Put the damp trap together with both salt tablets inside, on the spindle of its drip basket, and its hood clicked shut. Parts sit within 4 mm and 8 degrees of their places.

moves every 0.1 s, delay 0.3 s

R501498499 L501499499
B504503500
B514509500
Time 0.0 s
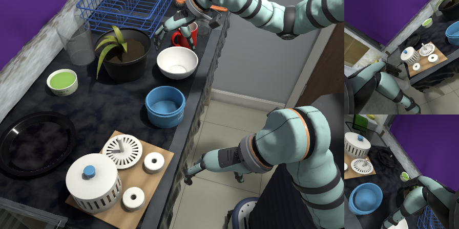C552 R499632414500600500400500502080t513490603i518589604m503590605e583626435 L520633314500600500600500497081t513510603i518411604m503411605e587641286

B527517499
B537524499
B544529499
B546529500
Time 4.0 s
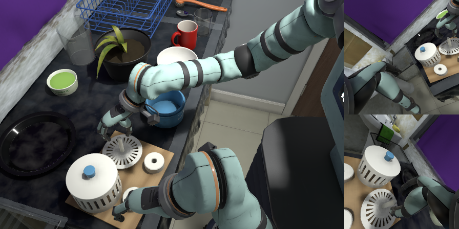C552 R461667362500600500403500477040t513513605i518566605m503566605e549633400 L489633296500600500600500497081t513510603i518411604m503411605e556641267

hold
R501498499
R501497499
R501497499
hold
R501498499
hold
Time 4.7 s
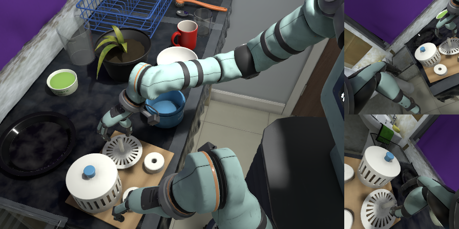C552 R461666362500600500403500477040t513513605i518566605m503566605e549633400 L489633296500600500600500497081t513510603i518411604m503411605e556641267

R501499500t500505500i500495500m500496500
R501502500
R501505500t500501500i500498500m500498500
R501507499t500505499i500498500m500499500
R501508499t500501500i500499500
R501509500t500504499i500498499
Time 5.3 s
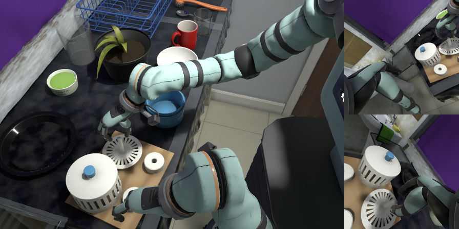C552 R461667362500600500403500477032t513517605i518561605m504562605e549633400 L489633296500600500600500497081t513510603i518411604m503411605e556641267

R501509501t501508499i500494499m500497500
R501507500t500499500i500501500m500499500
R501504500i500502501
R501501500
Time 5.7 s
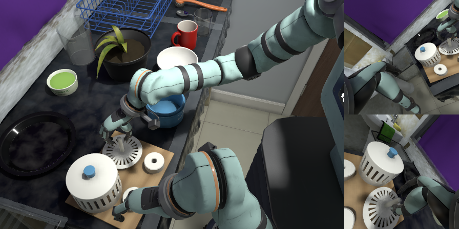C552 R461672362500600500403500477029t513519604i518560605m504562605e549633400 L489633296500600500600500497081t513510603i518411604m503411605e556641267

hold
Rt500501500i500498500m500499500
Rt500504500i500494500m500496500
hold
Rt500504500i500494500m500496500
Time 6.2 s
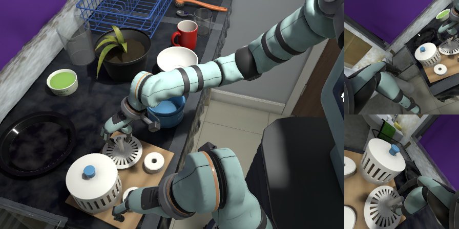C552 R461674362500600500403500477030t513518604i518561605m504561605e550634400 L489633296500600500600500497081t513510603i518411604m503411605e556641267

Rt500503500i500494500m500496500
Rt500503500i500494500m500496500
Rt500503500i500494499m500496500
Rt500503500i500494499m500496500
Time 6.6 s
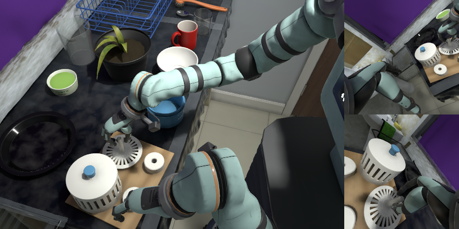C552 R461674362500600500403500477020t513523604i518554606m504556605e550634400 L489633296500600500600500497081t513510603i518411604m503411605e556641267

Rt500504500i500495500m500496500
Rt500504500i500496500m500496500
Rt500504500i500496500m500496500
Rt500499500i500499500m500496500
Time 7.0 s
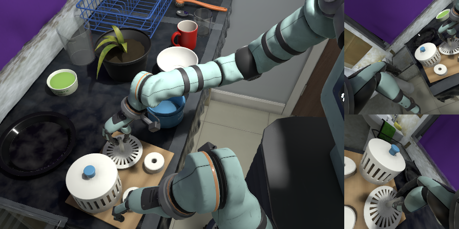C552 R461674362500600500403500477011t513526604i518547605m504552605e550634400 L489633296500600500600500497081t513510603i518411604m503411605e556641267

Rt500501500m500499500
Rt500505499i500497499
Rt501511497i499494498m500499499
R501499499t500508498i499495498
Rt500508497m500497498
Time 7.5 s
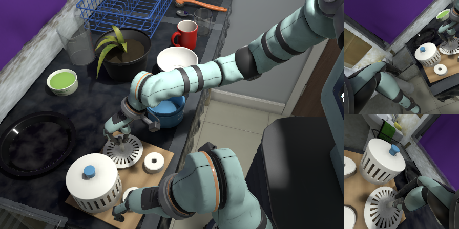C552 R461674362500600500403500477006t513527605i518544605m504548605e550634400 L489633296500600500600500497081t513510603i518411604m503411605e556641267

Rm500496498
Rt500508498i500497499m500495498
Rt500507498
hold
hold
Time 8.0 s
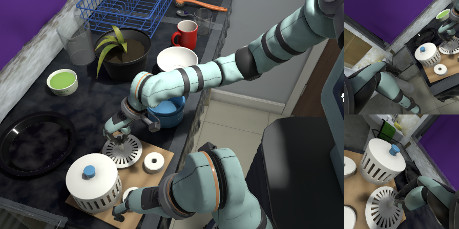C552 R461674362500600500403500477001t513531604i517541604m503549605e550634400 L489633296500600500600500497081t513510603i518411604m503411605e556641267

R501495500t500508498i500497499m501494498
R501492500t500509497
R501489499i500496499
R501487499t500509497m500492497
R501488499
R500491499i499496498
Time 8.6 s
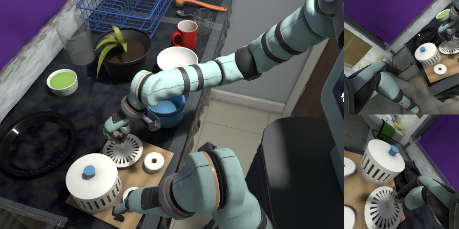C552 R461673362500600500403500477001t513531604i518540604m503549605e550634400 L489633296500600500600500497081t513510603i518411604m503411605e556641267

R500494499t499506498i499497499m501493497
hold
hold
R501498500t499504499i500499499m501495497
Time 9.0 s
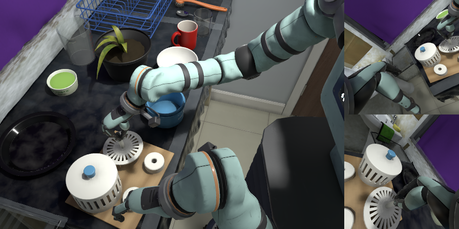C552 R461668362500600500403500477000t513532604i518539604m502548606e549633400 L489633296500600500600500497081t513510603i518411604m503411605e556641267

Rt500507498i500498499m501494497
R501495500t500509497i500497498
R501492500
R501489500t500511497m500493497
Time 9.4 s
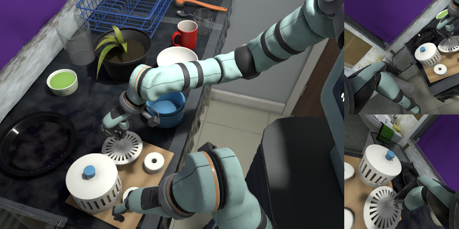C552 R461668362500600500403500477000t513530604i517539604m503548606e549633400 L489633296500600500600500497081t513510603i518411604m503411605e556641267

R502486501501499501500t501511497
R503483502t501509498m500494498
R504481503t501507498i500501500
R506480505
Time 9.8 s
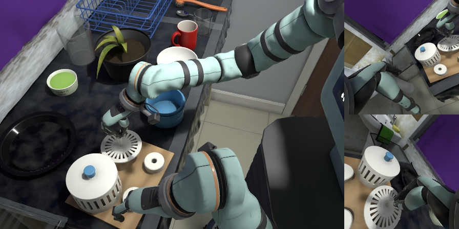C552 R461665362500600500403500477000t512530604i517536603m503548605e549633401 L489633296500600500600500497081t513510603i518411604m503411605e556641267

R509479508500500501500
R511479510t501508498
R513480512501500501500t501510497i499500500
R515483515t501511497i500499500m501494497
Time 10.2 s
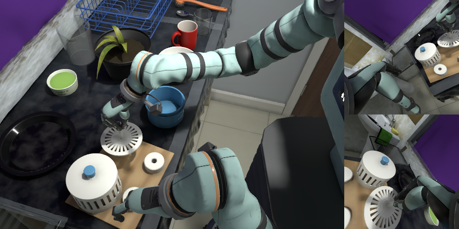C552 R462658364499600501403499476000t512529605i517536603m503548606e549632403 L489633296500600500600500497081t513510603i518411604m503411605e556641267

R516485518t502512496i500498499m501493497
R517488519500500501500t502513495i500496498m501492496
R518491520501500501500t501514495
R520495521i499494497
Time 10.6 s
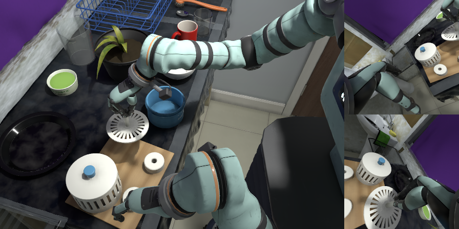C552 R468650370497600501403498476000t512530605i517537604m503548606e552631408 L489633296500600500600500497081t513510603i518411604m503411605e556641267

R520498521501500500500m500491496
R519499520t501511496i499496498m500492496
R518500519501500501500t501509497i499497499
R517501518t500506499i500499500m501494497e523500508
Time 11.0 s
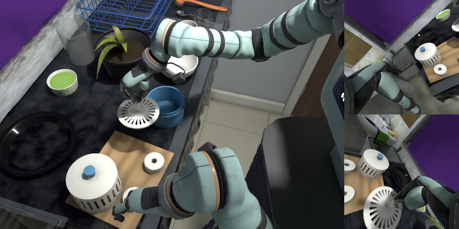C552 R475647379496600502403497476000t513531604i518538604m503548606e560630416 L489633296500600500600500497081t513510603i518411604m503411605e556641267

R517501518500500501500t500507498i500498499m501493497
R516501517t500506498i500498499m501494497
R515501516501501501500
R514503513
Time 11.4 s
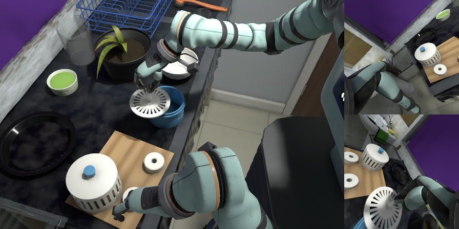C552 R483647388495600503403495476000t513530605i517538604m503548606e570629421 L489633296500600500600500497081t513510603i518411604m503411605e556641267

R513505512t499508498
R511507510t500509497i499498499
R508508508501500500500t500511497i499497499m501493497
R506507505t500510497
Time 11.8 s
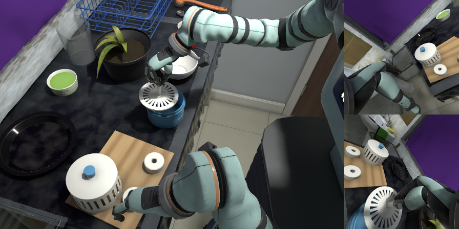C552 R489649396493600503403494477000t513530605i518538604m503548606e580628424 L489633296500600500600500497081t513510603i518411604m503411605e556641267

R504506503
Rm500492496
hold
hold
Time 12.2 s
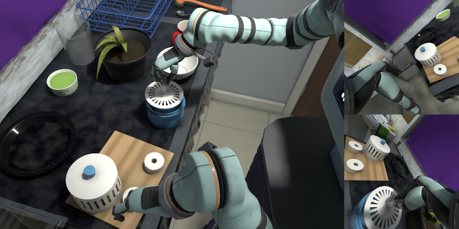C552 R492652400493600504403494477000t513530605i517538604m503548606e585627425 L489633296500600500600500497081t513510603i518411604m503411605e556641267

R500500499
R500501499501500500500
R500503499502500499500
R500504499502500498500
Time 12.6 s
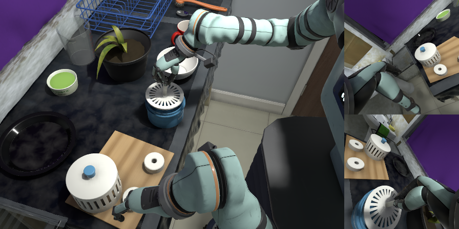C552 R492654400493600504403494477000t513530605i517538604m503548606e586627425 L489633296500600500600500497081t513510603i518411604m503411605e556641267

R500504499502500498500
R501504499
R501504499
R501504499
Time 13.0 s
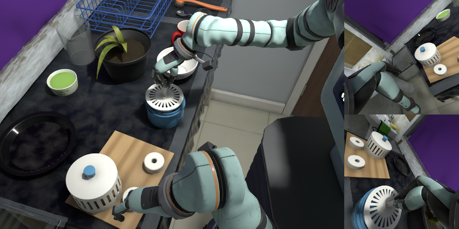C552 R492656401495600506403496477000t513530605i517538604m503548606e585628424 L489633296500600500600500497081t513510603i518411604m503411605e556641267

R501503499
R501503500t500512496i500496498
Rt500513496i500495498
R500502501500500499500t500514495i500494497m501492496
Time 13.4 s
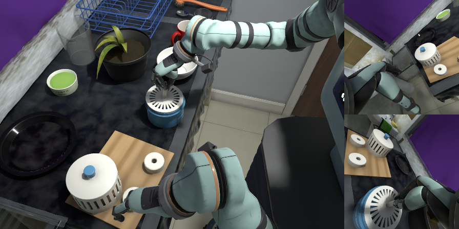C552 R492658400496600507403497476000t513530605i517538604m503547605e585628424 L489633296500600500600500497081t513510603i518411604m503411605e556641267

Rt500512496i499496498m501492496
Rt499510497m501493497
Rt500508498i499497499m500494498
Rt500503499i501498499m500498499
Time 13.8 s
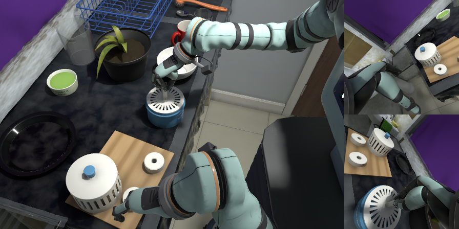C552 R492659401496600507403498476000t513530605i518538604m503547605e585629423 L489633296500600500600500497081t513510603i518411604m503411605e556641267

Rt501500500i501500500m500500499
Rt500499500m500501500
Rt500499500i500503501m500502500
Rt500498499i501504501m500503500
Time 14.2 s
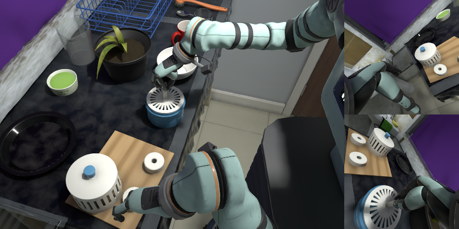C552 R492659401496600507403498476000t513530605i518538604m503548606e585628424 L489633296500600500600500497081t513510603i518411604m503411605e556641267

Rt500496499i501509501m500506500
Rt500491500i502522501m500511500
Rt500487500i501527501m500514500
Rt500485500i499525500m500515500
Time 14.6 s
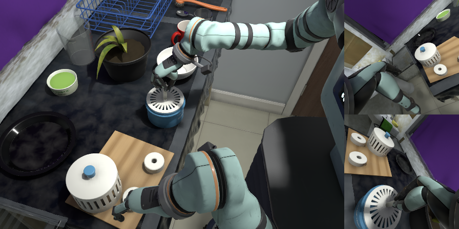C552 R492659401497600507403498476004t513527605i518537604m503550605e585629424 L489633296500600500600500497081t513510603i518411604m503411605e556641267

Rt500491500i499513500m500509500
Ri499505500m500503500
hold
hold
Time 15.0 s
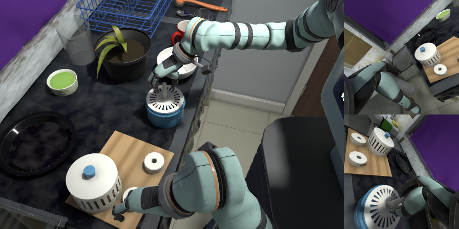C552 R492659401497600507403498476040t513513605i519566605m503566605e585629424 L489633296500600500600500497081t513510603i518411604m503411605e556641267

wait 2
R501494499t500495500i500504500m500505500
R501488498t500490500i500510500m500511500
R500483498t500485500i500515500m501516500
R500480497t500487499m501514500e494497503
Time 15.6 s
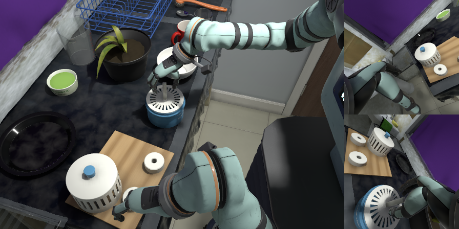C552 R492659401497600507403498476045t513510605i518568605m503568605e585629424 L489633296500600500600500497081t513510603i518411604m503411605e556641267

R501478494499500500500t500492499i500508499
R501478490i500503500
R499482482
R497489475499500499500
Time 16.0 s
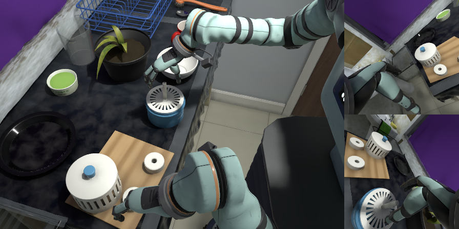C552 R492653400496600507403498476073t512497605i518582606m504582606e583627425 L489633296500600500600500497081t513510603i518411604m503411605e556641267

R497496469
R497501465
R496504464499500500500
R494506464
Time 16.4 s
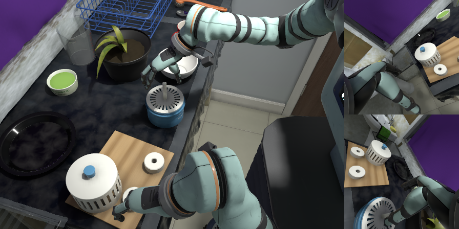C552 R491646392497600505403499477080t512493604i518586605m504586605e578627425 L489633296500600500600500497081t513510603i518411604m503411605e556641267

R494507464498500499500e485514476
R495508464
R496511466
R496515469499499500500
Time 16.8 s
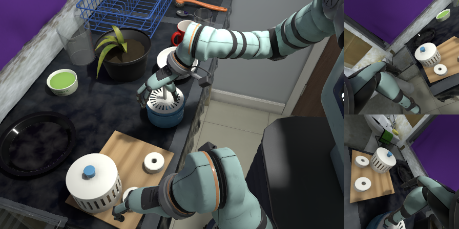C552 R489649376498600504403499477079t512493604i518585606m504586605e571632418 L489633296500600500600500497081t513510603i518411604m503411605e556641267

R496519472
R496523476499500500500
R497525481
R498526485498500500500
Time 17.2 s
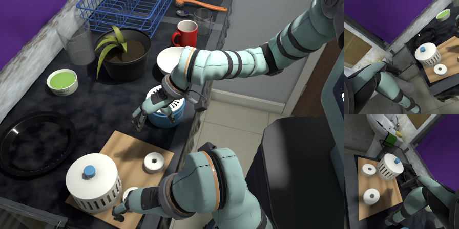C552 R487655362499600503403500476079t512493604i518585606m504586605e567637407 L489633296500600500600500497081t513510603i518411604m503411605e556641267

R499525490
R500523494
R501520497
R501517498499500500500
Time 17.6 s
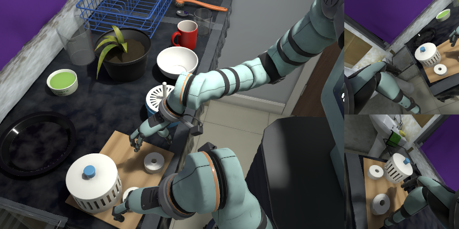C552 R485667354500600501403500477079t512493604i518585606m504586605e567639402 L489633296500600500600500497081t513510603i518411604m503411605e556641267

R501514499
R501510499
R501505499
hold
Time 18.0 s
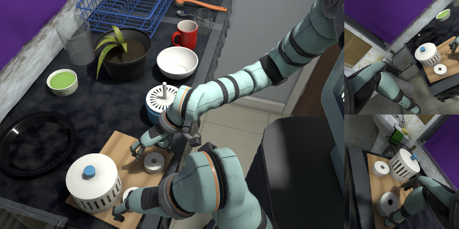C552 R485676353500600500403500476079t512493604i518585606m504586605e568640401 L489633296500600500600500497081t513510603i518411604m503411605e556641267

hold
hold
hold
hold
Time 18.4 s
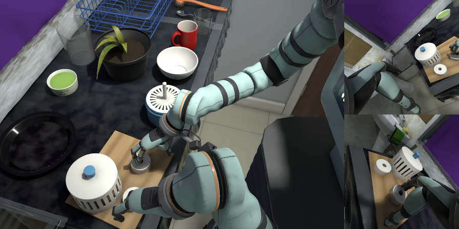C552 R485679352500600500403500476079t512493604i518585606m504586605e569640400 L489633296500600500600500497081t513510603i518411604m503411605e556641267

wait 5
R500499500
R498498500500502500500
R496498500500505500500
R494497499500508500500
R491496499500509500500
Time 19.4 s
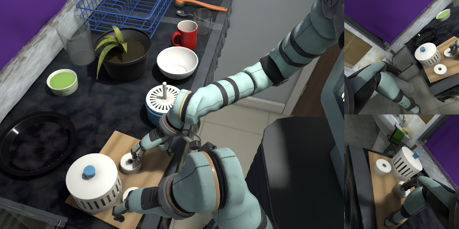C552 R485679353500600500403500476079t512493604i518585606m504586605e568640400 L489633296500600500600500497081t513510603i518411604m503411605e556641267

R489496499500511500500
R487496499500512500500
R486495499501513501500
R485496499501514501500
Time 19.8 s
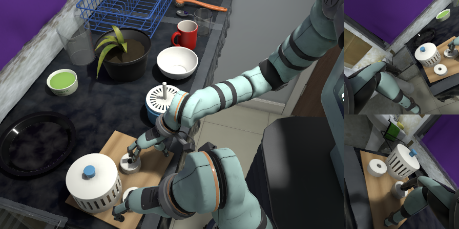C552 R482678353500600500401500487079t512493604i518585606m504586605e567641396 L489633296500600500600500497081t513510603i518411604m503411605e556641267

R485497499500515500500e484498486
R485499498500515500500e481496492
R486502498501513500500e481495495
R489506498500511501500e483494499
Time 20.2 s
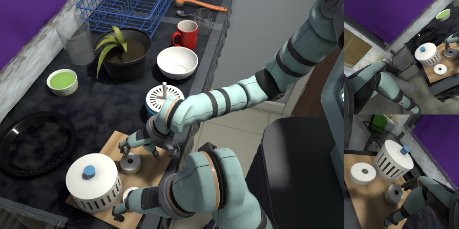C552 R475677352500600500400500507079t512493604i518585606m504586605e563642387 L489633296500600500600500497081t513510603i518411604m503411605e556641267

R494510500500506501500e488494505
R499512501e494497506
R501511501e498499503
R501509500500500500500e499499501
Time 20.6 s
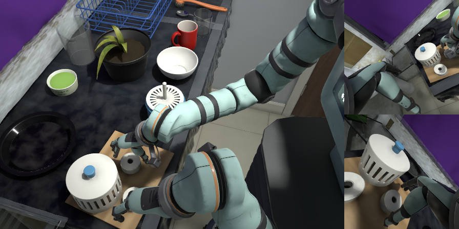C552 R469679351500600500404500527079t512493604i518585606m504586605e555640385 L489633296500600500600500497081t513510603i518411604m503411605e556641267

R500506500
R500504499
R501502499
hold
